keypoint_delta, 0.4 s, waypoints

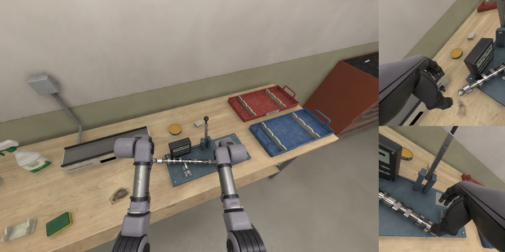R 187 759 413, 0 100 0, 1 0 100, 58, tips 15 10 125, 24 83 126, 5 84 125, -14 84 122, -35 80 111. L -212 669 383, 0 100 0, -1 0 -100, 58, tips 15 -11 124, 24 -85 125, 5 -85 125, -14 -84 122, -36 -84 111. Base. Head 0 51. Camera 867, 0 78 63, 100 0 0

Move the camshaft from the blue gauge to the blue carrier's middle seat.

R500500500500500504500500495t500500500i500500500m500500500r500500500l499503499 L545591536500500506499499497t500501500i500502501m500500500r500500500l500499499 B500500500 E499501
